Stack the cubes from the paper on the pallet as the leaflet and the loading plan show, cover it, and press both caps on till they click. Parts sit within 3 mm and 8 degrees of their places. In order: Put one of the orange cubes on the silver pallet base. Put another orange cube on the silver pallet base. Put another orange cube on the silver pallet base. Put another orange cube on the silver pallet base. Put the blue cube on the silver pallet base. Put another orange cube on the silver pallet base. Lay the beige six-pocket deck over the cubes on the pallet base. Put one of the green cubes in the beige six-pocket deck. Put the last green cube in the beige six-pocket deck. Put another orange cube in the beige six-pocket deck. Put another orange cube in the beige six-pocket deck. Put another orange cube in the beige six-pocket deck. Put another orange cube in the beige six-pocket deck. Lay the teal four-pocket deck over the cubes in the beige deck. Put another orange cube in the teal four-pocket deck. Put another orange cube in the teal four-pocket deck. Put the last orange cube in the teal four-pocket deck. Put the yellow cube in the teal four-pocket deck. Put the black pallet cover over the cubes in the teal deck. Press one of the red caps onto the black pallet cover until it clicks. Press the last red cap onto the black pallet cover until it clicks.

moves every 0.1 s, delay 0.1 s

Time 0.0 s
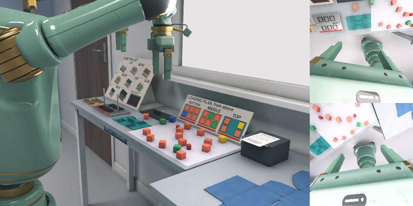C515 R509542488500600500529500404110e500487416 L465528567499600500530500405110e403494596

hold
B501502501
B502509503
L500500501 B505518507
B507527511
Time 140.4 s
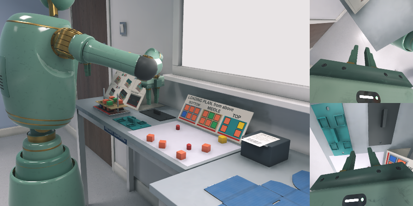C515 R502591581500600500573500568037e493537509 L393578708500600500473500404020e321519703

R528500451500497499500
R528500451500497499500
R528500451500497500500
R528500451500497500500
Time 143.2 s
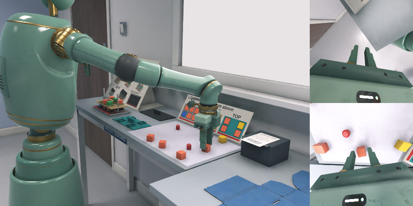C515 R550609495500600500562500578037e481535485 L393578708500600500473500404020e321519703

hold
hold
R500499500500500500481
hold
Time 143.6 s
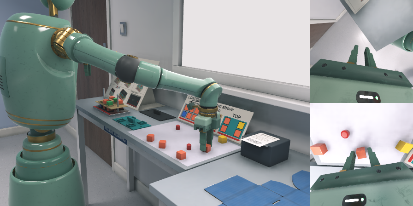C515 R551611495501600500562500578037e481535486 L393578708500600500473500404020e321519703

hold
hold
hold
R499499500500500500492
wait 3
R500487499
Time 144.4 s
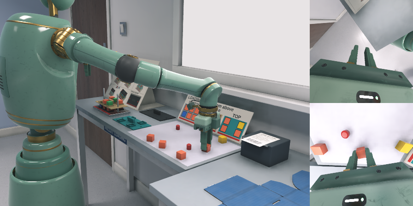C515 R550610495500600500562500578024e481535486 L393578708500600500473500404020e321519703

R500473500
R498459502
R495452505
R490452510500501501500
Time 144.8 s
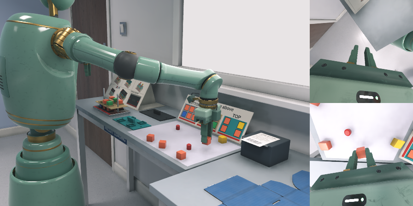C515 R550601496501600500563499578024e480531483 L393578708500600500473500404020e321519703

R485456516
R479464523500501501500
R473471530500502501500
R468480536
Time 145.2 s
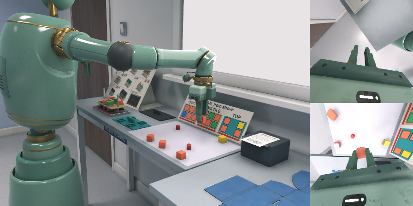C515 R545583502501600500564500577024e476523477 L393578708500600500473500404020e321519703

R465488540501502501500
R462495542501503501500
R461498544500503502500
R460500545500503502500
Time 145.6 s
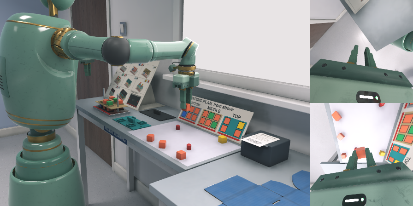C515 R529577520501600499567499574024e473520474 L393578708500600500473500404020e321519704

R461500545501503501500
R461500545501503501500
R460500545500502501500e513508513
R460500545500502501500
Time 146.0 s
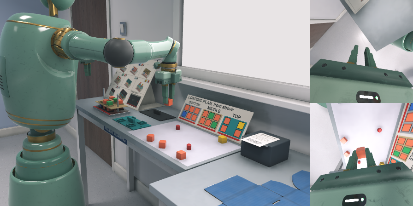C515 R513577539501600500570500571024e477523478 L393578708500600500473500404020e321519703

R462500544500503501500
R461500544500503501500
R461500544500502500500
R462499544500502500500
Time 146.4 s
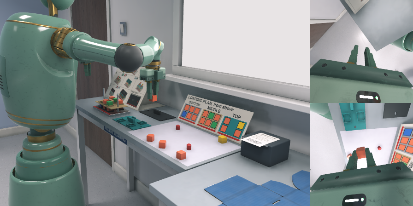C515 R497577557501600499573500569024e485528489 L393578708500600500473500404020e321519703

R462500544500503501500
R462500544500503501500
R462500543501503500500
R462499543501502500500
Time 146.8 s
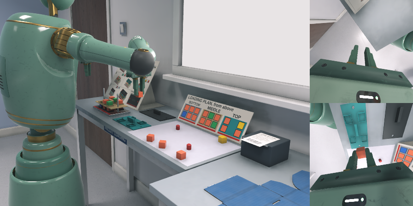C515 R481577576500600499575500566024e494532509 L393578708500600500473500404020e321519703

R462499543500502500500
R462499544500503500500
R462500544501503500500
R462500544501503501500e498501562
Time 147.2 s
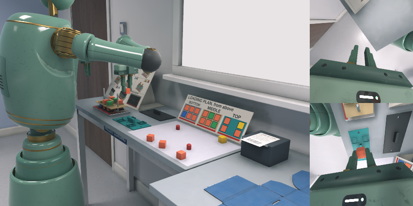C515 R465577594501600499578500563024e498531535 L393578708500600500473500404020e321519703

R462500544501503501500e492501562
R463501544501503501500e487501559
R462502544501503500500e482501557
R462506543e477504554
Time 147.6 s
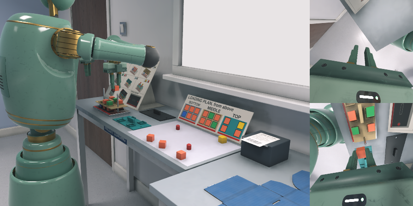C515 R449578613500600499580500560024e493531561 L393578708500600500473500404020e321519704

R463510542501502500500e474508549
R467518539501502501500e473516540
R472524533e473522530
R480525524
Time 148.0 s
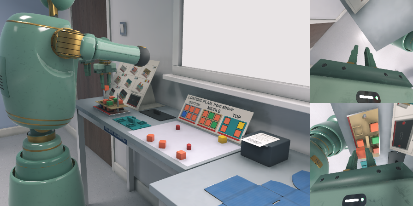C515 R436582628501600499582500558024e484534576 L393578708500600500473500404020e321519704

R487523516
R494515508
hold
R500500500
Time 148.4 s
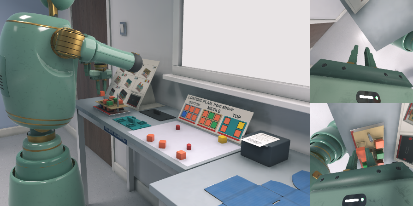C515 R429591635500600499582500558024e477541582 L393578708500600500473500404020e321519703

hold
hold
hold
hold
R500507500
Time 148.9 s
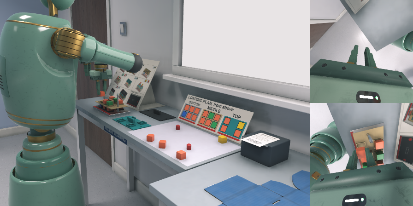C515 R429591636500600500582500558024e477542582 L393578708500600500473500404020e321519703

R500514500
R500516500500501500500
R500514499
R500512499
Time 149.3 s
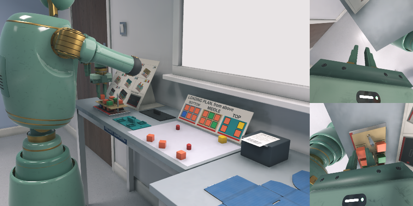C515 R430596636500600499582500557024e476545581 L393578708500600500473500404020e321519703

R500509500
R500507500
R500506500
R500503501
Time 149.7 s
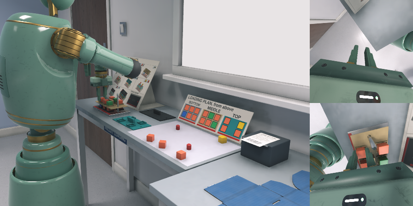C515 R430600635500600499582500557024e475548580 L393578708500600500473500404020e321519703

hold
hold
hold
R499502500500500500515
R499502500500500500507
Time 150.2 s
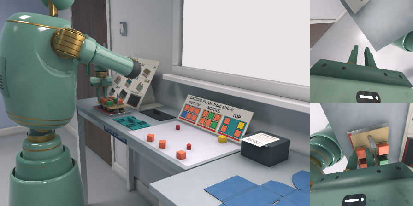C515 R430600635500600499582500557024e475548580 L393578708500600500473500404020e321519703

R500501501
R500499500
hold
hold
R500494499
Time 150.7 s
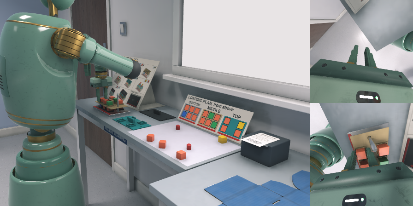C515 R430601636500600499582500557031e475548580 L393578708500600500473500404020e321519703

R500485499e503493502
R501480495
R502481487
R504485475500500500495
